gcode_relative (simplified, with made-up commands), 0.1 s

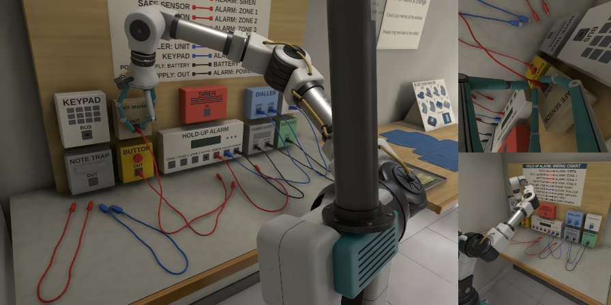R 726 -26 198, 30 -4 -95, 95 -12 30, 24, tips 0 -19 167, 15 9 200, -15 9 200. Base. Camera -79 362 495, 68 -63 -39, -66 -75 5

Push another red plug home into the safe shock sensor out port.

G91 G1 X-6.7 Y1.5 Z-3.0 A0.1 B-1.4 C0.0 S23.5
